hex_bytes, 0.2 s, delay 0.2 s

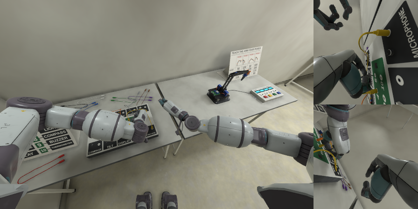R 52 589 481, -27 58 77, -66 -70 29, 5, tips 24 40 133, 27 77 136, 9 54 93. L -165 660 431, -66 58 47, -53 8 -84, 0, tips 25 -41 133, 27 -67 136, 9 -56 79. Base. Head 0 51. Camera 739, 0 78 63, 100 0 0

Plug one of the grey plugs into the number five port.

800800800800800800F5080080080080080080080080080082780580F800800800FFF800800800800800800800800800800800800800800
